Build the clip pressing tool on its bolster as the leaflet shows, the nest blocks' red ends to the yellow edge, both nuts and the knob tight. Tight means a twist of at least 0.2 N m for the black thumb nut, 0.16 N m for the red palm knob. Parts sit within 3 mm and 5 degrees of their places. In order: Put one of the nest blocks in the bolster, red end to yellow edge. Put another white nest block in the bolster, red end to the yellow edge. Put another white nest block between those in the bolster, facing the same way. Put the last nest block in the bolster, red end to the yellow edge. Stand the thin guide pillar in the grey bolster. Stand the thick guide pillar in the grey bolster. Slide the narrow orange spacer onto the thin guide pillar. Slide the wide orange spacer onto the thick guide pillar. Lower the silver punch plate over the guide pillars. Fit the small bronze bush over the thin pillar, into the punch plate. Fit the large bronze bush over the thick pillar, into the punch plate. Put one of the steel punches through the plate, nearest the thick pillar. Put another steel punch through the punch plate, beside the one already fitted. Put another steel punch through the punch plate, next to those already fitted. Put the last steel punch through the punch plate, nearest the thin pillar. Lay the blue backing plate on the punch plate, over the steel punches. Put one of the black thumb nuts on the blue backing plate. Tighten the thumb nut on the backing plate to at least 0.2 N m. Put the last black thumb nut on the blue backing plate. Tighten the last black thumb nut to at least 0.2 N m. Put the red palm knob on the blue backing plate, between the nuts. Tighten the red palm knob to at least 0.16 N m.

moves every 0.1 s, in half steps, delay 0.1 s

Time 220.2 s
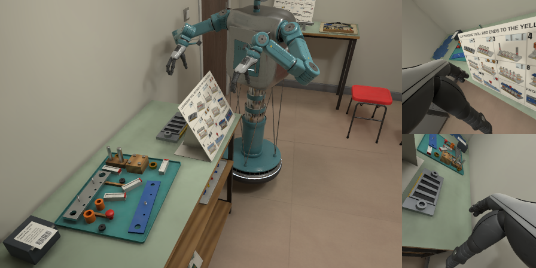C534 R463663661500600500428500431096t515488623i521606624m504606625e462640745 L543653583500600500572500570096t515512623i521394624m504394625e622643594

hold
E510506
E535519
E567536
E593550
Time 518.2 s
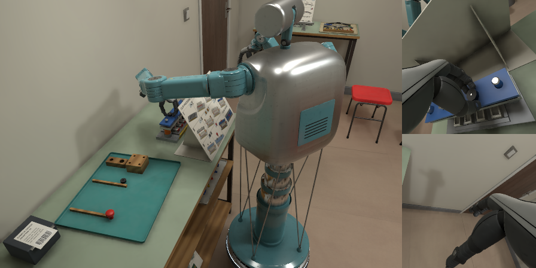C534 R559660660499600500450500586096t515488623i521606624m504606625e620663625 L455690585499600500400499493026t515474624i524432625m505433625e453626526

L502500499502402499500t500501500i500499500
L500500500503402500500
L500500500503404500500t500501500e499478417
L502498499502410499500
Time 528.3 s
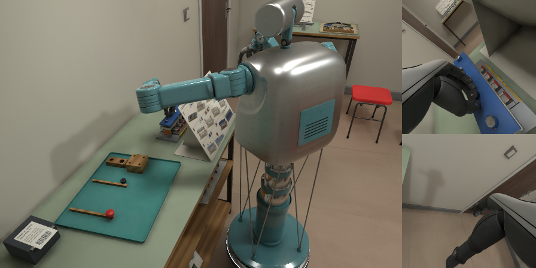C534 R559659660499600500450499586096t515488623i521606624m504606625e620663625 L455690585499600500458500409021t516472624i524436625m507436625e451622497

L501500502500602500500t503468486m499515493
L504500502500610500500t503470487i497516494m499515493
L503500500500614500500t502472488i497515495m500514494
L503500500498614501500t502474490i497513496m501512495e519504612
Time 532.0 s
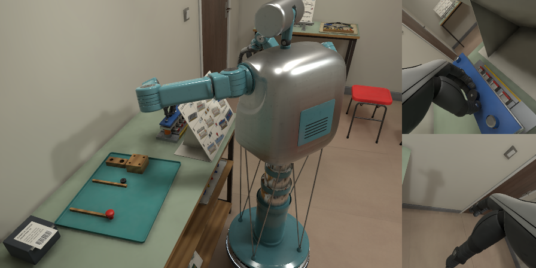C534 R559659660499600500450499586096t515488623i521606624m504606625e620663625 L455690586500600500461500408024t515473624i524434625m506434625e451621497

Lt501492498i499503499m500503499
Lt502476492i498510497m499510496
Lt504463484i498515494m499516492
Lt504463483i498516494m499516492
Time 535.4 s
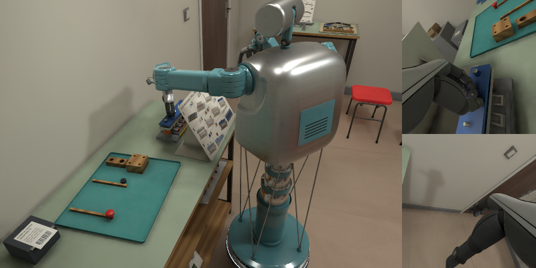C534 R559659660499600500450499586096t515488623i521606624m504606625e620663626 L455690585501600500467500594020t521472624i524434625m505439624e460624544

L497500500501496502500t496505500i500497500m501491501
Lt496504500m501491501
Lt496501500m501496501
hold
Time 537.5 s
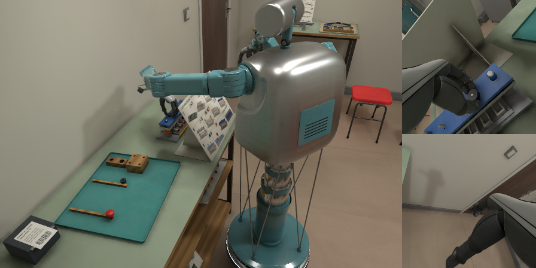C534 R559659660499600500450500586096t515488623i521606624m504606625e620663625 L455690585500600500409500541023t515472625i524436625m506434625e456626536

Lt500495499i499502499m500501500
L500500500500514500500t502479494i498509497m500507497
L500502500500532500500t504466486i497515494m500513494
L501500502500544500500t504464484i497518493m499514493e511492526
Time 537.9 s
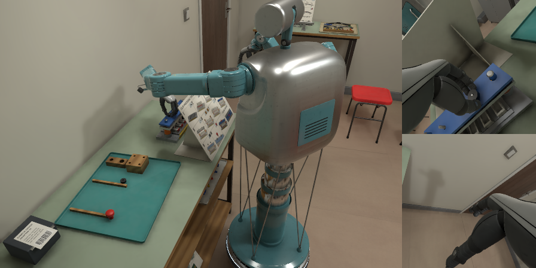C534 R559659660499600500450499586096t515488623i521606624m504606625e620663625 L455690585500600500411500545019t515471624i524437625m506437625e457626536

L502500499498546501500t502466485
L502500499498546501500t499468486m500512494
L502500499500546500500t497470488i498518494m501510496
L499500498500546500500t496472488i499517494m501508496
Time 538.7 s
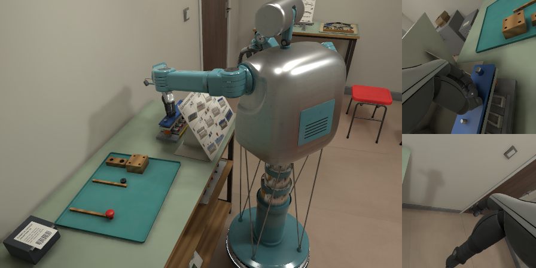C534 R559660660499600500450500586096t515488623i521606624m504606625e620663626 L455690586500600501456499590016t520469624i524436626m506441623e460625544

hold
L498500497500504500500t491482493
Lt491481493i499514495
Lt493483494i499513496
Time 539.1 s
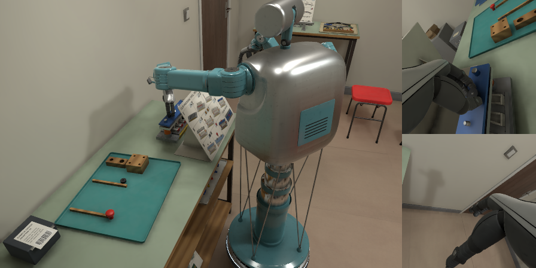C534 R559660660499600500450500586096t515488623i521606624m504606625e620663626 L455690586500600500469500595016t520469624i523436626m505441623e460623545

L499500498500500500500t496493498i499505499m500501500
L499500498500498500500t500501500i499499500m500499500
L499500498500496500500i499498500
L498500497500496500500t499501500i500498500m500497500
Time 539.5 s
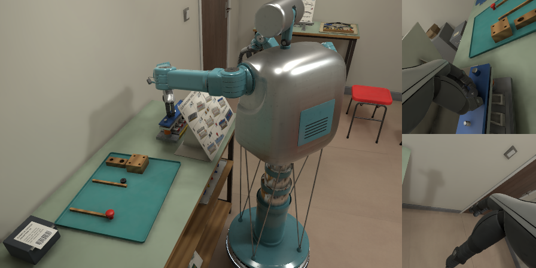C534 R559659660499600500450499586096t515488623i521606624m504606625e620663626 L455690586500600500468500595019t522471624i523434626m505440623e460623545

L499500498500496500500t499502500i500498500m500497500
L499500498500496500500t499504500i500496500m500495500
L499500498500496500500t496505500m501492501
L500500500t495504500
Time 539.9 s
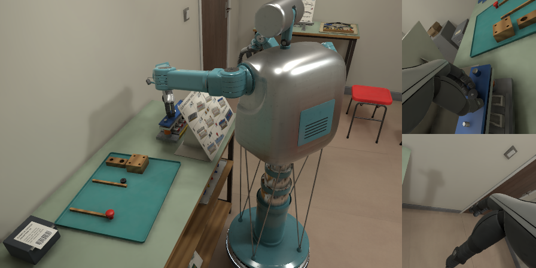C534 R559659660499600500450499586096t515488623i521606624m504606625e620663626 L454690585500600500465500594025t521474624i523431626m505436624e460623544

Lt496502500m501496501
hold
L500498500t499500500
L500480500t499500500
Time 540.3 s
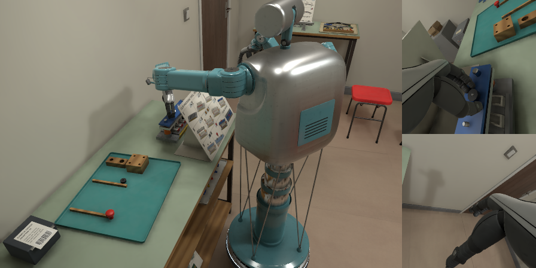C534 R559659660499600500450499586096t515488623i521606624m504606625e620663626 L455690585500600500464500593031t516477624i523430626m506431625e460624544

L500456500e494466495
L500446500e494456499
L498448501e497462500
L498466501e499478498
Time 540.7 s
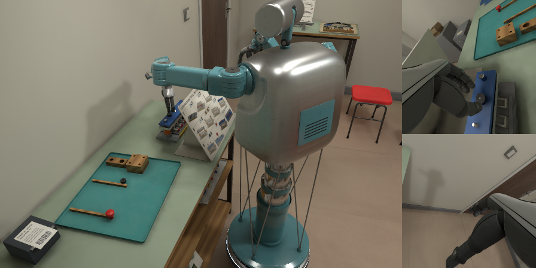C534 R559659660499600500450499586096t515488623i521606624m504606625e620663626 L454681585500600500465500594032t516477624i523430626m506431625e459618544

hold
hold
hold
hold
B504495500
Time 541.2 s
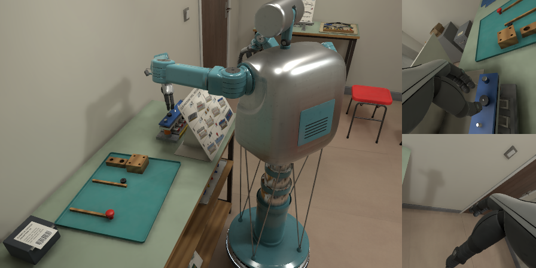C534 R559659660499600500450500586096t515488623i521606624m504606625e620663626 L454678585500600500464500593032t516477624i523430626m506431625e459615543

B511486500
B517480500
B516481500
hold
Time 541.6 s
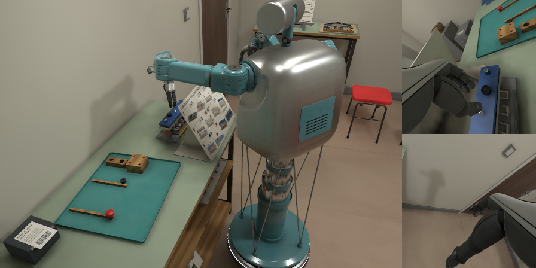C534 R562660670499600500450500586096t515488623i521606624m504606625e623663634 L458678595500600500465500594032t516477624i523430626m506431625e462615552

hold
hold
hold
hold
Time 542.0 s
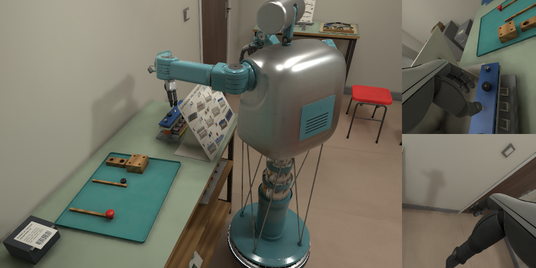C534 R562659669499600500449499586096t515488623i521606624m504606625e623663634 L457678594500600500464500593032t516477624i523430626m506431625e462615552

hold
hold
L495502489500480500500t500503500i500498499m500497500
L489502478500458500500i500497499m500496500
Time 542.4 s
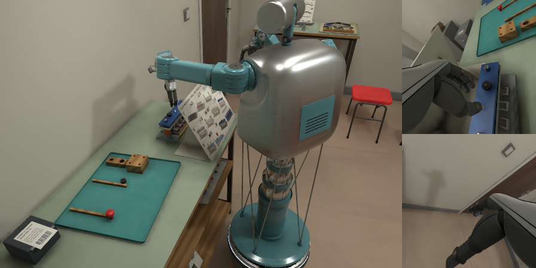C534 R562659669499600500450499586096t515488623i521606624m504606625e623663634 L457678594500600500459500591033t516477624i523429626m506430625e462615551

L484504464500436500500m500497501
L480504455500420500500
L478506452500412500500e474500415
L477506450502410499500
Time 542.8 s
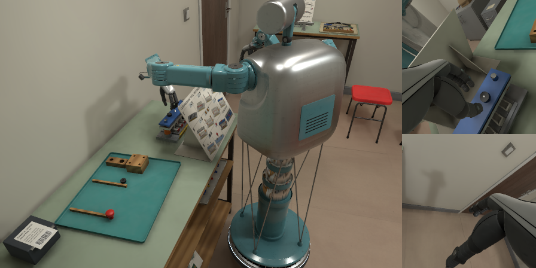C534 R562659669499600500449499586096t515488623i521606624m504606625e623663634 L454679586499600500422500563038t515479624i523427625m506427626e458617542

L477506450502408499500
L477508450499408498500
L477508450499410498500
L476506449502410499500
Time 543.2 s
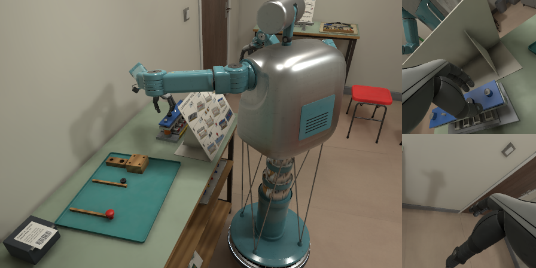C534 R562659669499600500449500586096t515488623i521606624m504606625e623663634 L449681576500600500400500500038t515479624i523427625m506427626e454618521

L475508444502410499500
L472510441500410500500
L472514437500410500500
L471516435502410499500
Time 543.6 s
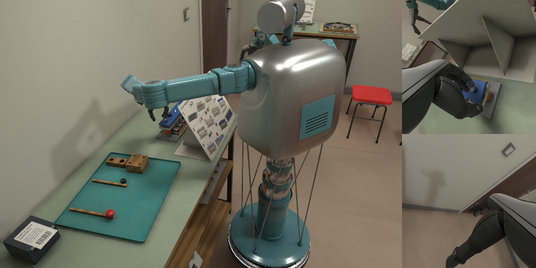C534 R562659669499600500449500586096t515488623i521606624m504606625e623663634 L444683564499600500422499438038t515479624i523427625m506427626e456617496

L470518431502410499500e548486399
L468518427500410500500e553490406
L466520421500410500500e559492414
L465522420500408500500e558484426
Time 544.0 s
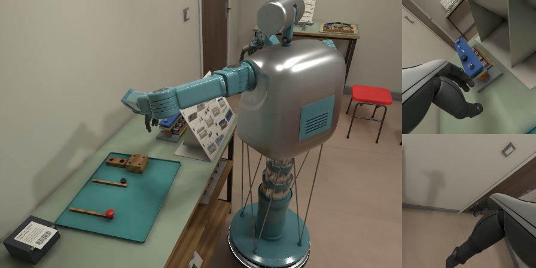C534 R562659669499600500449499586096t515488623i521606624m504606625e623663635 L437686549500600500478499402038t515479624i523427625m506427626e466614475

L463526414500408500500e551472444
L460526410500412500500
L461522415500422500500
L463518421501434502500
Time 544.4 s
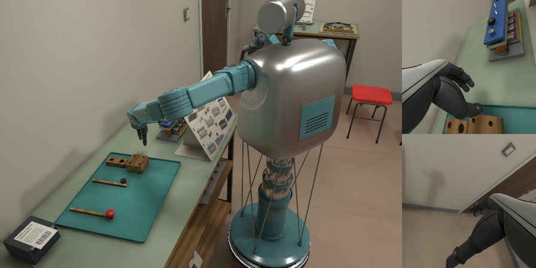C534 R562660669499600500450500586096t515488623i521606624m504606625e623663634 L428692528501600500549499413038t515479624i523427625m506427626e479607461

L466520421501438502500e513472493
L460528410500436500500e517500486
L452536399500434500500
L450546396500442500500
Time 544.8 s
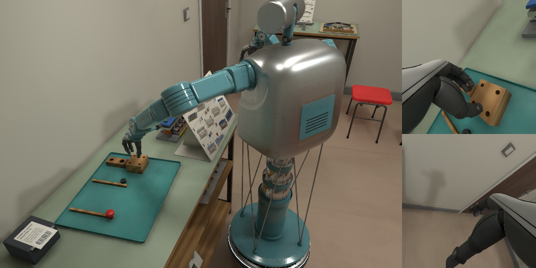C534 R562659669499600500450499586096t515488623i521606624m504606625e623663634 L420697512500600500579500439038t515479624i523427625m506427626e481604459

L457552405500456500500
L468546427498472501500
L476534453498484501500
L488518477
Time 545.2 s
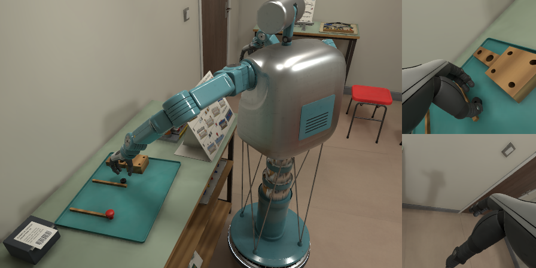C534 R562659669499600500450500586096t515488623i521606624m504606625e623663634 L412707494500600500593500464038t515479624i523427625m506427626e482611458

hold
hold
hold
L496516501
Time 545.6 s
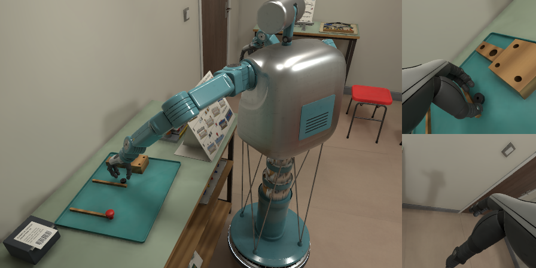C534 R562659669499600500450499586096t515488623i521606624m504606625e623663634 L411708492500600500594500465038t515479624i523427625m506427626e481612458

L496530501
L497532502
L498526501
L500514500
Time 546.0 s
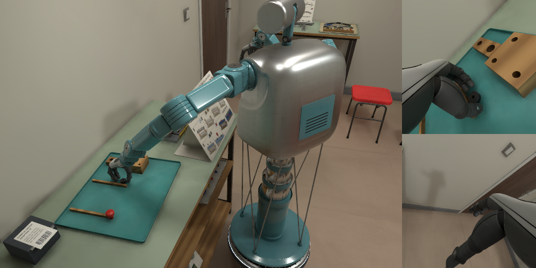C534 R562659669499600500450500586096t515488623i521606624m504606625e623663634 L411714492500600500594500465038t515479624i523427625m506427626e480616460

hold
hold
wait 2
L502502499m501499499
hold
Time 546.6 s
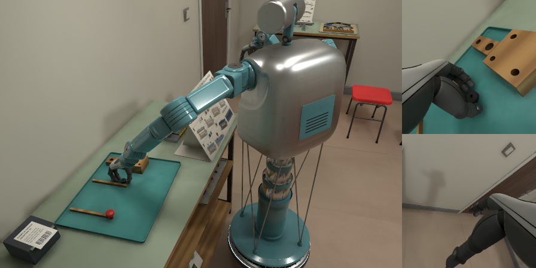C534 R562659669499600500450499586096t515488623i521606624m504606625e623663634 L411715492500600500594500465038t515479624i523427625m506427626e480617460

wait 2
Lt500498500i500501500m500502500
Lt500496500i500504500m500504500
hold
Lt500496500i500503500m500504500
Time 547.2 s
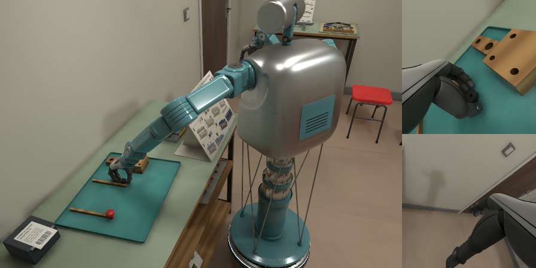C534 R562659669499600500450499586096t515488623i521606624m504606625e623663634 L411715492500600500594500465035t516478624i523428625m507428625e480617460

Lt500496500i500503500m500504500
Li500503500m500504500
Lt500496500i500503500m500504500
Lt500496500i500503500m500504500
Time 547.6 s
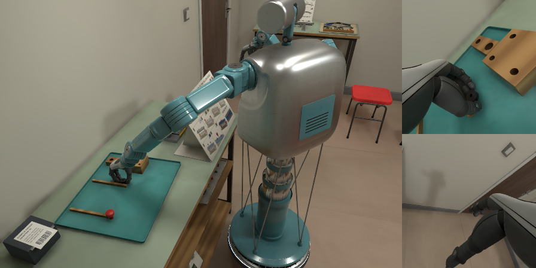C534 R562659669499600500450499586096t515488623i521606624m504606625e623663634 L411715492500600500594500465027t516474624i523432625m507433625e480617460

Lt500496500i500503500m500504500
Lt500495500i500503501m500504501
Lt499500500i500504501m500499501
Li500505500m499498500
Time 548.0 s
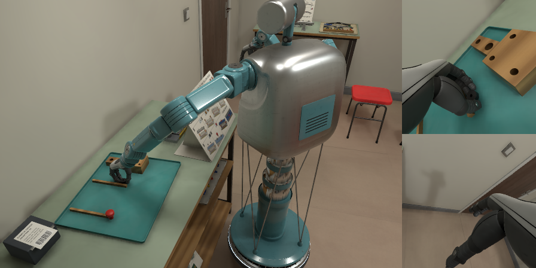C534 R562659669499600500450499586096t515488623i521606624m504606625e623663634 L411715492500600500594500465022t516473625i523436625m507436625e480617460

Li500507499
Lt500495499i500503499m500503499
Lt501488497i499504498m500507498
Lt502482495i499506497m500509497
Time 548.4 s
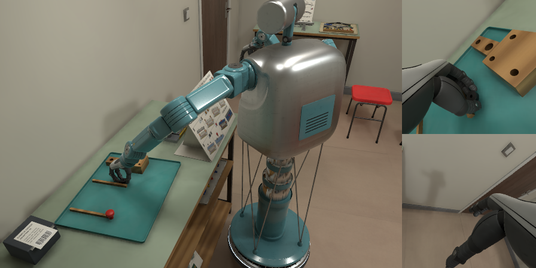C534 R562660669499600500450500586096t515488623i521606624m504606625e623663634 L411715492500600500594500465021t515473625i524440626m506435625e480617460

L499498498t502482495i499507498
L499490498
L500474500
L500462500i498508497m499508497
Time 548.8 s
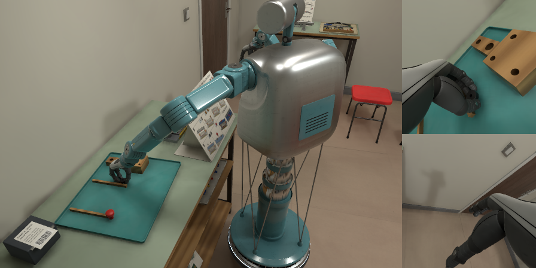C534 R562659669499600500450500586096t515488623i521606624m504606625e623663634 L411714492500600500594500465018t515471624i524439625m507437625e480616460

L500474500
hold
hold
L500500500
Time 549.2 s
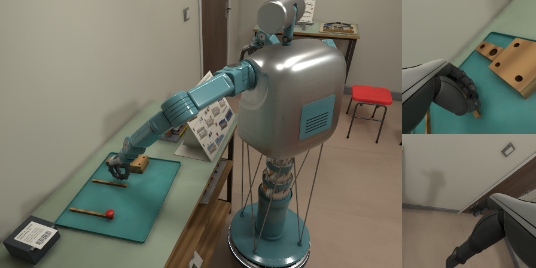C534 R562659669499600500450499586096t515488623i521606624m504606625e623663634 L411709492500600500594500465018t515471624i523440625m506437625e481612459

L502496503
L509482523500506500500
L518468546500514500500
L530454569500524500500
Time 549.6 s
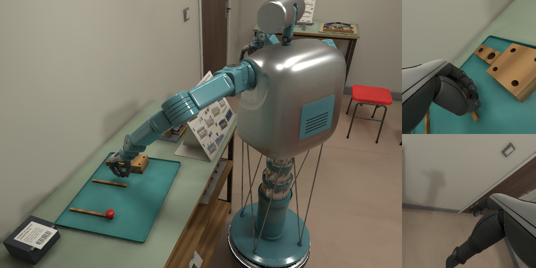C534 R562659669499600500450499586096t515488623i521606624m504606625e623663634 L413706497500600500592500461018t515471624i523440625m506437625e482611458

L541444591500530500500e508474497
L546444602499534498500e503480500
L547448607499536498500
L548450608502538499500
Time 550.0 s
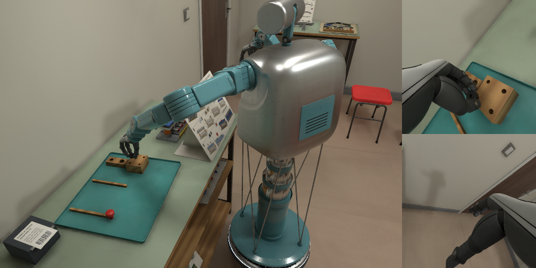C534 R562659669499600500450499586096t515488623i521606624m504606625e623663635 L421695515500600499582500443018t515471624i523440625m506437625e483607458

L549452610502538499500
L549454610502536499500
L548456608502536499500
L548464608502538499500e464518533
